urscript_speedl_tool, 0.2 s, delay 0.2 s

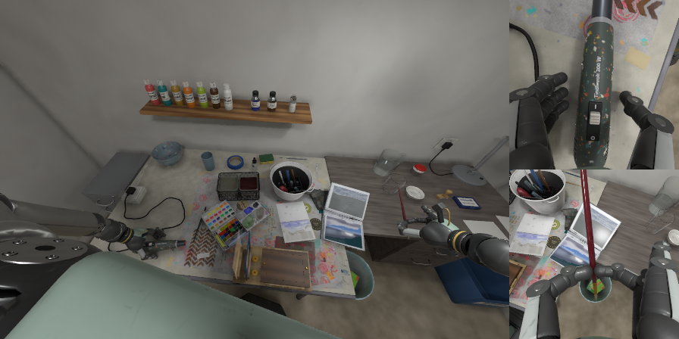R 526 588 271, -10 72 69, 95 -13 28, 1, tips 0 -11 129, 23 87 142, 0 8 131, -23 79 145. L -455 853 275, 38 92 5, 11 0 -99, 75, tips 0 47 145, 23 -46 147, 0 -46 147, -23 -45 147. Base. Head 17 49. Camera 880, 0 75 66, 100 0 0

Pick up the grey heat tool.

speedl(in_tool([0.000, 0.000, 0.000, 0.00, 0.00, 0.00]), a=5) # right
rq_move(254) # right
set_thumb([0.000, 0.000, 0.000]) # right
set_index([0.000, 0.000, 0.000]) # right
set_middle([0.000, 0.000, 0.000]) # right
set_ring([0.000, 0.000, 0.000]) # right
speedl(in_tool([0.000, 0.000, 0.000, 0.00, 0.00, 0.00]), a=5) # left
rq_move(140) # left
set_thumb([0.000, -0.036, 0.000]) # left
set_index([0.000, 0.037, 0.000]) # left
set_middle([0.000, 0.037, 0.000]) # left
set_ring([0.000, 0.035, 0.000]) # left
set_base([0.000, 0.000, 0.00])
set_head([0.00, 0.00])
